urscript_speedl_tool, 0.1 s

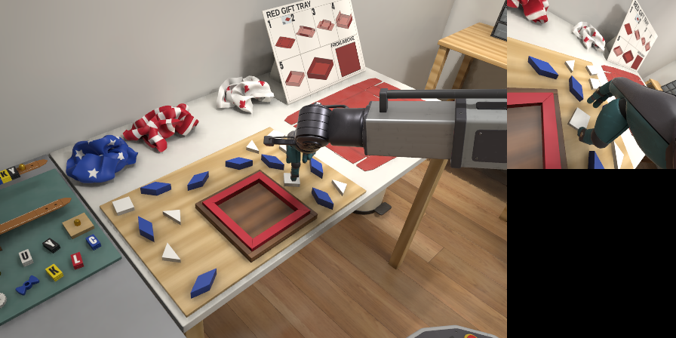R 125 637 777, 0 100 2, 3 -2 100, 50, tips 15 15 122, 24 80 123, 7 80 123, -8 31 78, -18 32 70. Base. Camera 1492, 3 64 77, 100 -4 0

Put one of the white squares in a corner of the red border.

speedl(in_tool([-0.003, -0.006, 0.020, 0.00, 0.00, 0.00]), a=5)
rq_move(118)
set_thumb([0.000, 0.000, 0.000])
set_index([0.000, 0.000, 0.000])
set_middle([0.000, 0.000, 0.000])
set_ring([0.000, 0.000, 0.000])
set_little([0.000, 0.000, 0.000])
set_base([0.000, 0.000, 0.00])
